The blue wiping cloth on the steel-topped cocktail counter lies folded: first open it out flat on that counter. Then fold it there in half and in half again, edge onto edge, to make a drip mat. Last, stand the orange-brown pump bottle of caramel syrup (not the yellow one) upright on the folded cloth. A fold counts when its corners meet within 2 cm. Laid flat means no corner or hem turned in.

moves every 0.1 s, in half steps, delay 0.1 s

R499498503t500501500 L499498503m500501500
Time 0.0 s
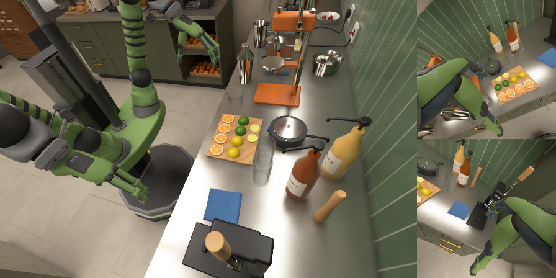C550 R428607304500600500594500467118t515472641i523610644m506610644e322557359 L475595420500600500406500533118t515527641i523390644m506390644e404555512

R505502504t500506502i500494500m500494500 L496504497497502499500t500495502i500506500m500506500
R514510509t500511502i500488500m500488500 L495512489497504499500t500489502i500512500m500512500
R532526518500498500500t500511504i500488500m500488500 L492530475492510497500t500489502i500512500m500512500
R552544527500496500500t500512501i500488500m500488500 L487548457489516497500t500492503i500512500m500512500
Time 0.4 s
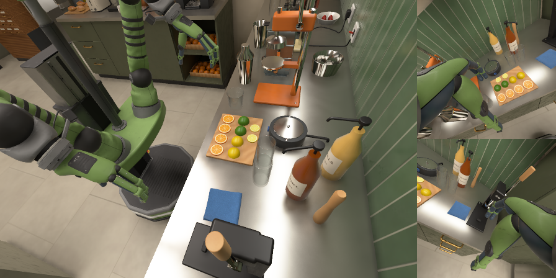C550 R430609305500600500594500467102t515482644i523599644m506600644e324557358 L474597418500600499406501535102t515518643i523401644m506401644e404555512

R572560535500494500500t500510500i500488500m500488500 L484564443484522495500t500490500i500512500m500512500
R583566538500492500500t500505498i500488500m500488500 L482572435484524495500i500512500m500512500
R585570539500492500500t500504499i500488500m500488500 L481576433481524494500t500495498i500512500m500512500
R586570541499492498500t500506501i500495500m500495500 L481576433481524494500t500495500i500512500m500512500
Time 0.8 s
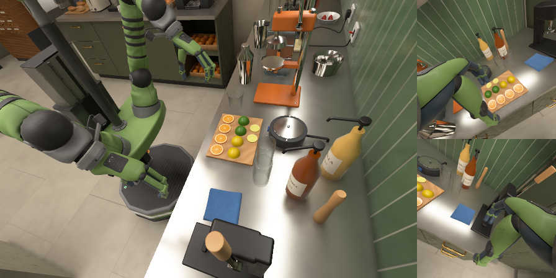C550 R444620310499600500596501471080t515490646i523584644m506585644e332557354 L472609407502599489412507547079t515510646i523416644m506415644e405555512

R584570540499494498500t500508499i500495500m500495500 L481578433479526495500t500493499i500512500m500512500
R583570538499494498500t500508499m500497500 L483578432479526495500t500491499i500512500m500512500
R581570530500494500500t500506500 L487580430480526497500t500493500i500512500m500512500
R579572522500492500500 L490580429480526497500t500491501i500512500m500512500
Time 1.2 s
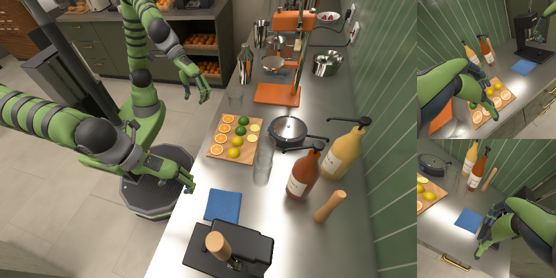C550 R459632316500600500597500475066t515498645i523580644m506580644e345559349 L469622394503597478420516558056t515502645i523431644m506431644e408555508

R573574512500492500500t500502501i500498500m500499500 L495584429480526497500t500488502i500512500m500512500
R570576505500494500500t500505501i500495499m500497499 L498586427479528499500t500488501i500513500m500512500
R569574498500494500500t500501500i500501500m500499500 L500588426479528499500t500488501i500506500m500505500
R569574498500494500500i500502500m500501500 L502586425479528499500t500488501i500506500m500505500
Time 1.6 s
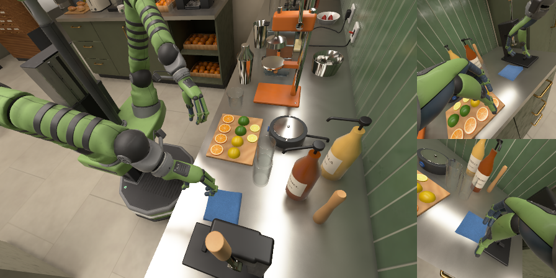C550 R471645317499600500598501479059t515503646i523577643m506578643e358562344 L468637380499594467431523568027t515487646i523446644m506445644e416557499

R569574498501492502500 L503586427479526499500t500488500m500504500
R566572497m500501500 L502584429479526499500t500488500
R555562498498494501500 L500570439482522500500t500490499
R540546500500496500500 L501552454487516500500t500493500i499505497m500503498
